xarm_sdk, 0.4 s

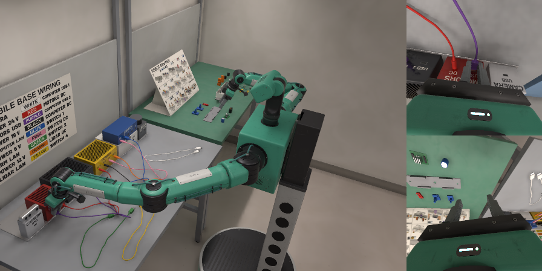R 435 -465 174, 39 13 -91, -32 95 0, 60. L 760 620 55, 31 0 -95, 0 100 0, 15. Base. Camera -149 1436 1178, 28 -80 -53, -92 -39 9
right.set_servo_cartesian([435.4, -465.1, 174.4, -180.0, 24.2, -161.1])
right.set_gripper_position(466)
left.set_servo_cartesian([759.7, 619.9, 54.7, 180.0, 18.3, -179.9])
left.set_gripper_position(119)
base.move(0.0, 0.0, 0.0)

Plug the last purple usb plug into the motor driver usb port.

right.set_servo_cartesian([435.1, -465.2, 174.4, -180.0, 24.2, -161.1])
left.set_servo_cartesian([774.4, 619.9, 54.2, 180.1, 19.3, -179.9])
left.set_gripper_position(3)
base.move(-0.2, 0.0, 0.0)
